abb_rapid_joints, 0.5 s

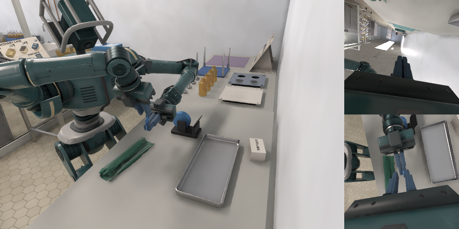R joints 125 31 -110 90 -39 75 -55, 447 -56 1110, -12 43 -90, 96 26 0, 18. L joints 82 45 -93 117 -47 3 128, 444 -44 1044, 26 -96 -12, 97 26 0, 2. Torso joints 355. Base. Camera 933 -485 1440, -57 67 -48, 77 63 -5
T_ROB_R: MoveAbsJ [125.3,31.4,-109.7,89.8,-39.3,74.8,-54.7], vmax, fine, tool0;
T_ROB_R: g_MoveTo 18.1;
T_ROB_L: MoveAbsJ [82.2,44.9,-92.8,116.9,-47.1,3.2,128.4], vmax, fine, tool0;
T_ROB_L: g_MoveTo 1.6;
Set_torso [355.2];
Set_base [0.0,0.0,0.0];

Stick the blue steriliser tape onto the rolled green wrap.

T_ROB_R: MoveAbsJ [130.8,23.7,-112.1,87.1,-44.2,81.8,-50.0], vmax, fine, tool0;
T_ROB_L: MoveAbsJ [82.4,44.9,-92.9,116.9,-47.0,3.2,128.4], vmax, fine, tool0;
T_ROB_L: g_MoveTo 3.7;
